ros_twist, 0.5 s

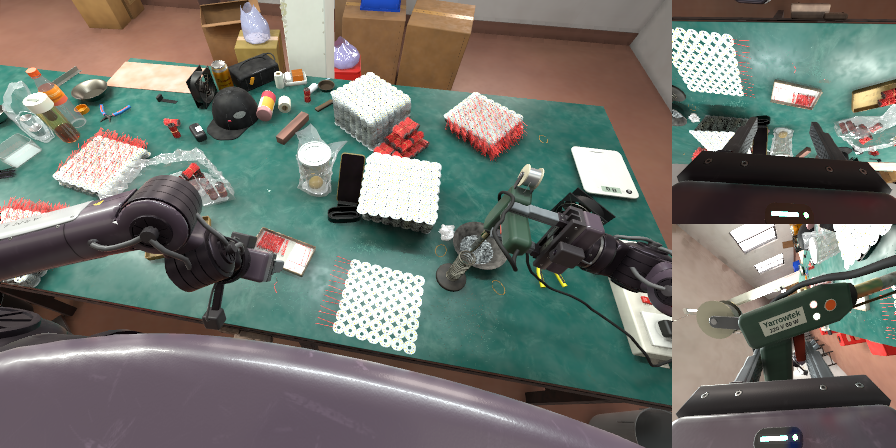R 466 -223 1112, 22 98 1, -25 6 -97, 54. L 338 215 1025, 42 -1 -91, 4 100 1, 75. Base. Head 12 58. Camera 124 13 1566, 52 11 -85, 21 -98 0

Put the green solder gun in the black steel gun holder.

right_twist: {linear: {x: -0.002, y: 0.001, z: 0.000}, angular: {x: 0.00, y: 0.00, z: 0.00}}
right_gripper: {position: 0.045}
left_twist: {linear: {x: -0.001, y: 0.000, z: 0.000}, angular: {x: 0.00, y: 0.00, z: 0.00}}
left_gripper: {position: 0.075}
cmd_vel: {linear: {x: 0.000, y: 0.000}, angular: {z: 0.000}}
head: {pan: 0.00, tilt: 0.00}
